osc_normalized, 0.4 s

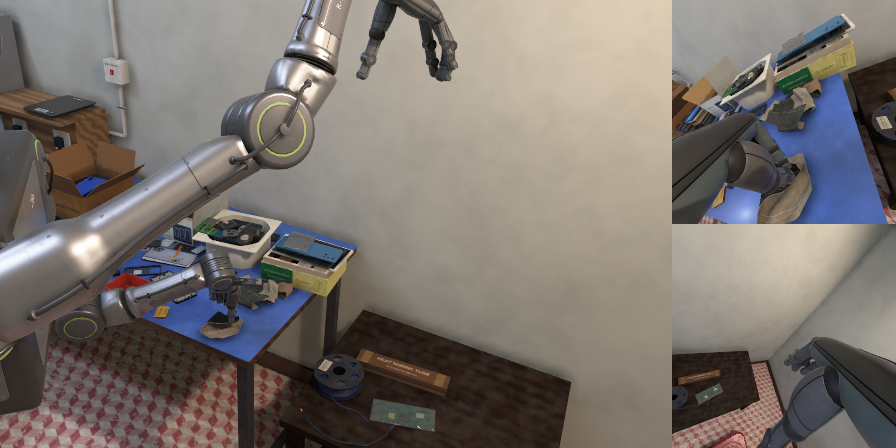R 739 33 818, 0 0 -100, 100 0 0, 114, tips 18 -13 147, 25 124 148, 5 125 149, -15 125 145, -33 123 122. L 506 423 48, -1 -3 -100, -27 -96 3, 0, tips 17 -48 149, 19 -63 150, 8 -54 74, -12 -51 67, -26 -50 60. Camera 302 -856 1054, 31 82 -48, 94 -32 7

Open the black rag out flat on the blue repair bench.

[0.000, 0.000, 0.000, 0.000, 0.000, 0.000, -1.00, 0.000, 0.000, 0.000, 0.000, 0.000, 0.000, 0.000, 0.000, 0.000, 0.000, 0.000, 0.000, 0.000, 0.000, 0.000, 0.000, 0.000, 0.040, 0.000, 0.000, 0.000, 1.00, 0.000, 0.000, 0.000, 0.000, 0.000, 0.000, 0.000, 0.000, 0.000, 0.000, 0.000, 0.000, 0.000, 0.000, 0.000]
